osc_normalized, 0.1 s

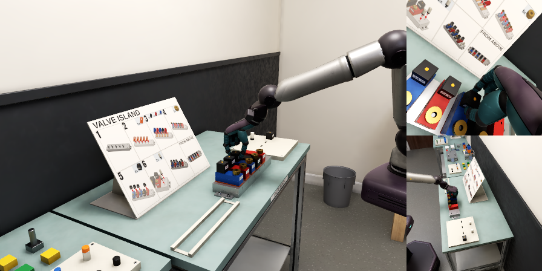R 458 424 90, 1 0 -100, 92 39 1, 15, tips 14 24 124, 15 65 125, 7 45 62, -10 43 56, -22 41 51. Base. Camera -296 1109 472, 77 -56 -29, -60 -80 -3

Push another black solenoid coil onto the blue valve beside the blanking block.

[0.000, 0.000, 0.000, 0.000, 0.000, 0.000, 0.59, -0.001, -0.017, 0.000, -0.002, 0.015, 0.000, 0.000, 0.000, 0.000, 0.000, 0.000, 0.000, 0.000, 0.000, 0.000, 0.000, 0.000, 0.000]
